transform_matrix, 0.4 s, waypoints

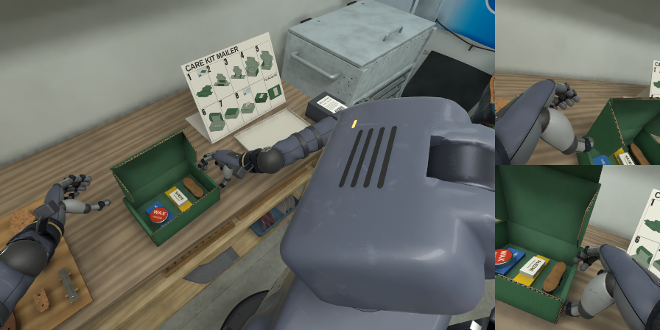R 495 -126 895, 25 41 -88, 96 -2 27, 66, tips 13 9 124, 27 92 125, 6 87 125, -9 41 65, -21 39 58. L 592 162 1012, 14 -79 -59, -98 -4 -17, 67, tips 15 -6 124, 21 -87 125, 4 -87 125, -12 -88 121, -27 -89 109. Base. Camera 83 173 1578, 42 -47 -78, -71 -70 4
right matrix: -0.087 0.963 0.254 0.495 0.914 -0.025 0.405 -0.126 0.396 0.268 -0.878 0.895; gripper: 0.066; thumb: 0.013 0.009 0.124; index: 0.027 0.092 0.125; middle: 0.006 0.087 0.125; ring: -0.009 0.041 0.065; little: -0.021 0.039 0.058
left matrix: -0.109 -0.984 0.138 0.592 -0.609 -0.044 -0.792 0.162 0.786 -0.170 -0.595 1.012; gripper: 0.067; thumb: 0.015 -0.006 0.124; index: 0.021 -0.087 0.125; middle: 0.004 -0.087 0.125; ring: -0.012 -0.088 0.121; little: -0.027 -0.089 0.109
base: 0.000 0.000 0.000

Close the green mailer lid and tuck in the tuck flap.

right matrix: -0.066 0.973 0.221 0.496 0.917 -0.028 0.397 -0.127 0.393 0.229 -0.891 0.884; gripper: 0.065; thumb: 0.016 0.007 0.124; index: 0.024 0.086 0.125; middle: 0.006 0.086 0.126; ring: -0.010 0.041 0.065
left matrix: 0.010 -0.982 0.189 0.603 -0.790 -0.124 -0.600 0.170 0.612 -0.143 -0.777 1.051; gripper: 0.054; thumb: 0.015 -0.013 0.124; index: 0.021 -0.082 0.125; middle: 0.004 -0.085 0.125; ring: -0.012 -0.085 0.121; little: -0.027 -0.088 0.109
